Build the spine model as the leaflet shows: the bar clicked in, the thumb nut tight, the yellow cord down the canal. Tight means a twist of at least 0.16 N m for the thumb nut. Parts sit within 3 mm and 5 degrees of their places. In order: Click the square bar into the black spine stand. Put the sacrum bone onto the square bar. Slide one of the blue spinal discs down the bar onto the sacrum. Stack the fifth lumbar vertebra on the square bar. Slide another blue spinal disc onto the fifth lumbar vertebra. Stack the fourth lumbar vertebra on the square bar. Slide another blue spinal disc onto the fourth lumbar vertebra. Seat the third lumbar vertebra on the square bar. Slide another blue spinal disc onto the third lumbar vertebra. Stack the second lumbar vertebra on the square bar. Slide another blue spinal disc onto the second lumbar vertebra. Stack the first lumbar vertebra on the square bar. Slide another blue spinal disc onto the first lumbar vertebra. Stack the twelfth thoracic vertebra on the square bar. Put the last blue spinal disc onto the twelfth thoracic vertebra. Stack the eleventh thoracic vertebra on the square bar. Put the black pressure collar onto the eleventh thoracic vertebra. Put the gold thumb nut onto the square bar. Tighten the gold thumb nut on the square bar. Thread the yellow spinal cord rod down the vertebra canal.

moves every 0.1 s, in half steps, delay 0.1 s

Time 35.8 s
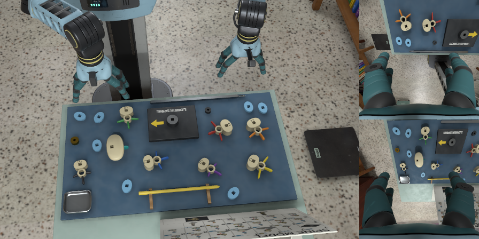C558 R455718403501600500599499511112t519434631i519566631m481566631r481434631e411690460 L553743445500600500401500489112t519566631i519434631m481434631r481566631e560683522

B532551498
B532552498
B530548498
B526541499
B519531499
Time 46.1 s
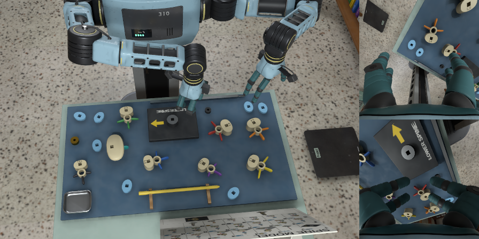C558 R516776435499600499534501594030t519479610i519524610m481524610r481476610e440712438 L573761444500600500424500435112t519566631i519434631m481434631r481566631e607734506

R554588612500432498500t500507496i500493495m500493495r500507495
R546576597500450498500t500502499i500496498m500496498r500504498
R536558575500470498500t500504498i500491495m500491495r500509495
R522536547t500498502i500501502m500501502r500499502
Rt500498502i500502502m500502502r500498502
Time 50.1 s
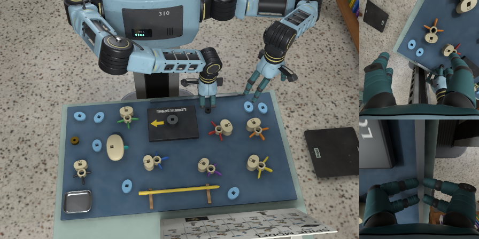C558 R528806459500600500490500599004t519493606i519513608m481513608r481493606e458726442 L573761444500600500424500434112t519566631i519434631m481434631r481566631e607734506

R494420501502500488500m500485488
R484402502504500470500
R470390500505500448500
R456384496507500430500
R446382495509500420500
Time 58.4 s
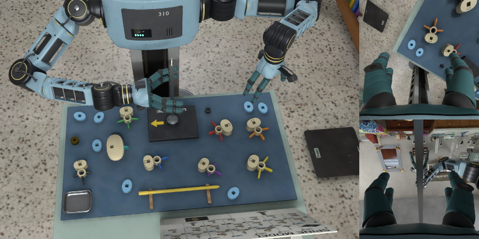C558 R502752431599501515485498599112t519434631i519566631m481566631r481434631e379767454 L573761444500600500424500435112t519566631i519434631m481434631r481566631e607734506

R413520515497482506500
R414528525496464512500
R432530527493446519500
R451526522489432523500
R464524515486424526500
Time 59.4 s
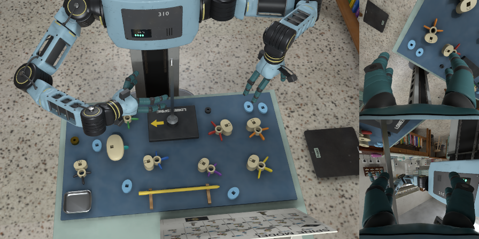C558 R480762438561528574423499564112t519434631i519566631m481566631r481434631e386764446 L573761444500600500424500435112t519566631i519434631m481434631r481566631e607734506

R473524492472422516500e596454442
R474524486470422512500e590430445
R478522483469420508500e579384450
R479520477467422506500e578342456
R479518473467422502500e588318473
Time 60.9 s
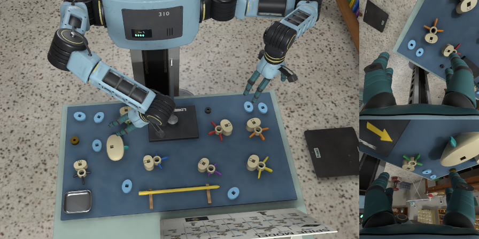C558 R466775421452578540436500424112t519434631i519566631m481566631r481434631e427713435 L573761444500600500424500435112t519566631i519434631m481434631r481566631e607734506

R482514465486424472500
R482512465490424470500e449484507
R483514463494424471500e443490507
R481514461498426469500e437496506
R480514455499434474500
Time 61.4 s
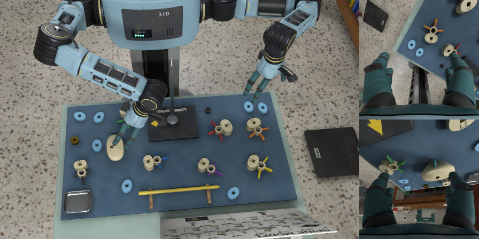C558 R463779412458591505490500401112t519434631i519566631m481566631r481434631e418710437 L573761444500600500424500434112t519566631i519434631m481434631r481566631e607734506

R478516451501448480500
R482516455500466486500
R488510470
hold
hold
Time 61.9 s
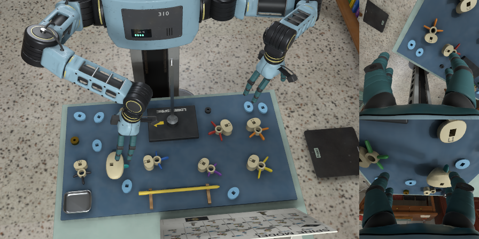C558 R460782403470595494519500402112t519434631i519566631m481566631r481434631e408712437 L573761444500600500424500435112t519566631i519434631m481434631r481566631e607734506

hold
hold
R501500478500504500500
R507500450500508500500
R512500413500518500500
R515500387500524500500
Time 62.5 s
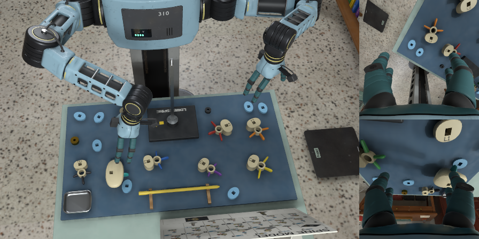C558 R460782400469595495518500402112t519434631i519566631m481566631r481434631e410713436 L573761444500600500424500434112t519566631i519434631m481434631r481566631e607734506

R515500387500522500500
R512500407498516500500
R506498442
hold
hold
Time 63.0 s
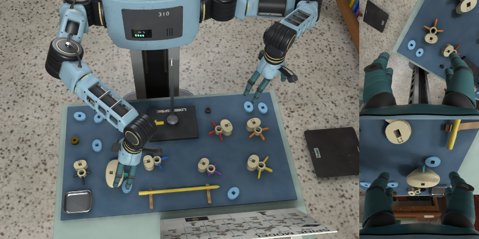C558 R463782380469595500505502400112t519434631i519566631m481566631r481434631e424720433 L573761444500600500424500435112t519566631i519434631m481434631r481566631e607734506

hold
hold
R494516499
R490532499
R486548500498498500500
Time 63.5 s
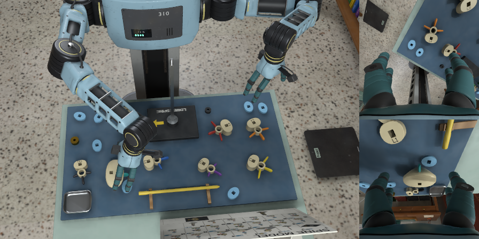C558 R463783379469595499505500400112t519434631i519566631m481566631r481434631e425721433 L573761444500600500424500435112t519566631i519434631m481434631r481566631e607734506

R486550500
R488544500
R490536503
R494522501
hold
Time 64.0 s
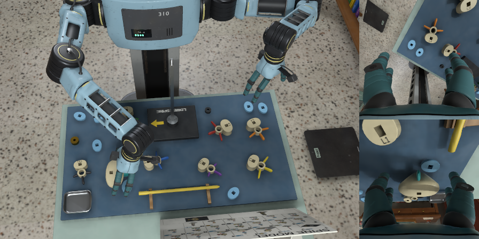C558 R461792379469595498505500400112t519434631i519566631m481566631r481434631e423724432 L573761444500600500424500435112t519566631i519434631m481434631r481566631e607734506

hold
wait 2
Rt500505500i500495500m500495500r500505500
hold
Rt500505500i500495500m500495500
Rt500505500i500496500m500495500r500504500
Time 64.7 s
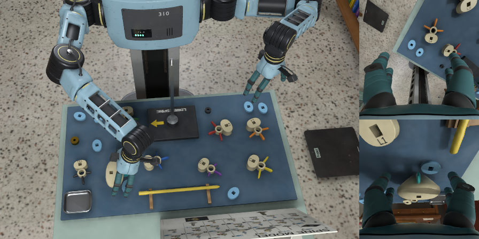C558 R461793379469595498505499400109t519438631i519563631m481563631r481437632e423725432 L573761444500600500424500434112t519566631i519434631m481434631r481566631e607734506

Rt500505500i500496500m500495500r500504500
Rt500505500i500496500m500495500r500504500
Rt500504500i500496500m500496500r500504500
Rt500504500i500496500m500496500r500504500
Rt500504500i500496500m500496500r500504500
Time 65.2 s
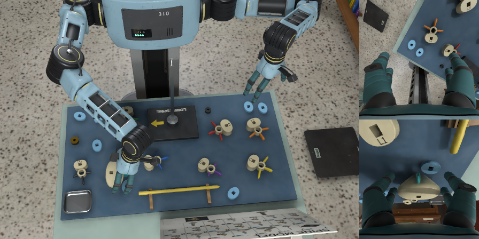C558 R460793379469595498505499400094t519446631i519556631m481555631r481444632e423725432 L573761444500600500424500435112t519566631i519434631m481434631r481566631e607734506

Rt500504500i500496500m500496500r500504500
Rt500504500i500496500m500496500r500499500
Rt500504500i500496500m500501500
Rt500504500i500496500m500501500
Rt500505500i500496500
Rt500505500i500496500r500499500
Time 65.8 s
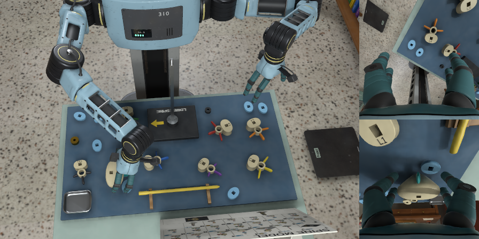C558 R460793379469595498505499400081t519453631i519550631m481554631r481444631e423725432 L573761444500600500424500435112t519566631i519434631m481434631r481566631e607734506

Rt500505500i500496500
Rt500505500i500496500
Rt500505500i500496500
Rt500505500i500496500
Rt500505500i500496500
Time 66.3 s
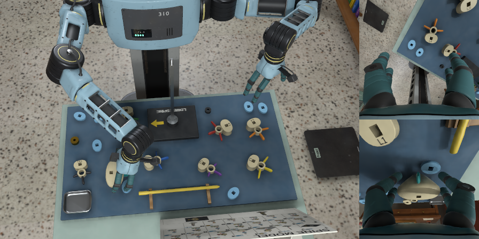C558 R460793379469595498505499400068t519460631i519545631m481554631r481443631e423725432 L573761444500600500424500435112t519566631i519434631m481434631r481566631e607734506

Rt500505500i500496500
Rt500505500i500496500
Rt500505500i500496500
Rt500505500i500495500
Rt500505500i500495500
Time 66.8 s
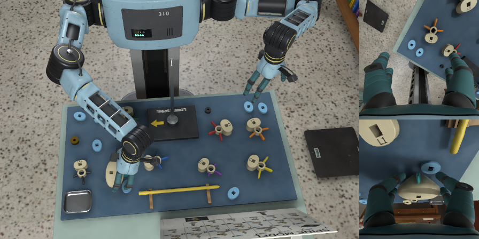C558 R460793379469595498505499400056t519467631i519539631m481554631r481443631e423725432 L573761444500600500424500435112t519566631i519434631m481434631r481566631e607734506

Rt500505500i500495500
Rt500505500i500495500
Rt500505500i500495500
Rt500505500i500495500
Rt500506500i500495500
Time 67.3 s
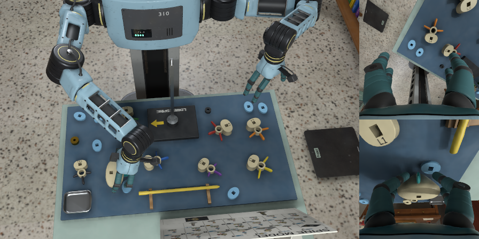C558 R460793379469595498505499400042t519475631i519533631m481554631r481443631e423725432 L573761444500600500424500435112t519566631i519434631m481434631r481566631e607734506

Rt500506500i500495500
Rt500506500i500495500
Rt500506500i500494500
Rt500506500i500494500
Rt500506500i500494500
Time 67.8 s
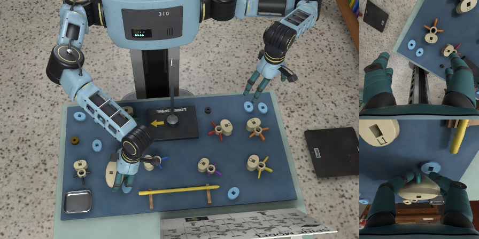C558 R461793379469595498505499400026t519484631i519526631m481554631r481443631e423725432 L573761444500600500424500435112t519566631i519434631m481434631r481566631e607734506

Rt500506500i500494500
Rt500506500i500494500
Rt500501500i500494500
Ri500494500
Ri500494500
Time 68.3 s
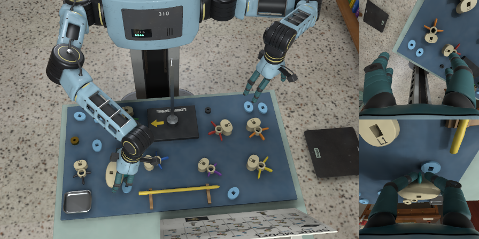C558 R461793379469595498505499400011t519490632i519517631m481554631r481443631e423725432 L573761444500600500424500435112t519566631i519434631m481434631r481566631e607734506

Ri500494500
Ri500494500
Ri500494500
Rt500502499i500498499m500499500
Rt500508497i500490495m500489501r500511502
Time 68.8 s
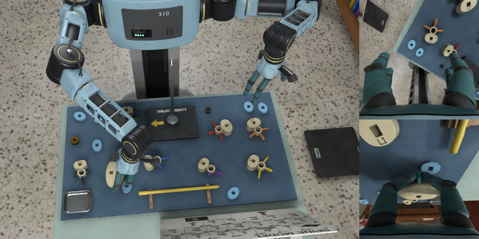C558 R461793379469595498505499400006t519489632i519510632m481554631r481443631e423725432 L573761444500600500424500435112t519566631i519434631m481434631r481566631e607734506

Rt500513494i500482490m500478501r500522502
Rt500516492i500477487m500471500r500528501
Rm500473500
Rr500525501
hold
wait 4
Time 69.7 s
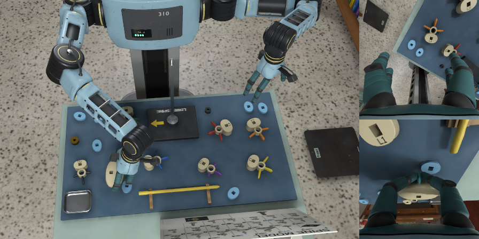C558 R460793379469595498505499400002t519491630i519509631m481551631r481447632e423725432 L573761444500600500424500435112t519566631i519434631m481434631r481566631e607734506

R497486504
R499464506
R503436521500508498500
R511412542500522498500e494450513
R516404559500540500500
R518410563500558500500
